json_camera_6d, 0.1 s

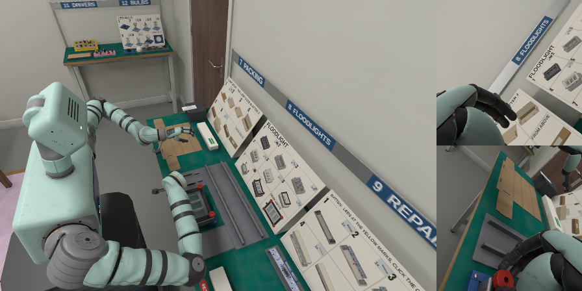R -175 205 1053, -4 75 66, 4 -66 75, 16, tips 7 25 103, 19 52 104, 3 55 104. L -140 -38 1158, 69 30 66, -68 60 43, 37, tips 13 -14 105, 18 -63 105, 3 -64 105. Base. Camera 920, 4 -74 -67
{"right": {"position": [-0.175, 0.205, 1.053], "rotation": [-0.998, -0.059, 0.001, 0.040, -0.663, 0.748], "gripper": 0.016, "thumb": [0.007, 0.025, 0.103], "index": [0.019, 0.052, 0.104], "middle": [0.003, 0.055, 0.104]}, "left": {"position": [-0.140, -0.038, 1.158], "rotation": [0.263, 0.746, -0.612, -0.676, 0.595, 0.435], "gripper": 0.037, "thumb": [0.013, -0.014, 0.105], "index": [0.018, -0.063, 0.105], "middle": [0.003, -0.064, 0.105]}, "base": [0.000, 0.000, 0.000]}

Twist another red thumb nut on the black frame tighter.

{"right": {"position": [-0.174, 0.204, 1.054], "rotation": [-0.896, -0.320, 0.308, 0.443, -0.585, 0.679], "gripper": 0.001, "thumb": [0.018, 0.061, 0.084], "index": [0.017, 0.030, 0.094], "middle": [0.003, 0.045, 0.100]}, "left": {"position": [-0.140, -0.038, 1.158], "rotation": [0.263, 0.746, -0.612, -0.676, 0.595, 0.434], "gripper": 0.036, "thumb": [0.013, -0.014, 0.105], "index": [0.018, -0.063, 0.105], "middle": [0.004, -0.065, 0.105]}, "base": [0.000, 0.000, 0.000]}
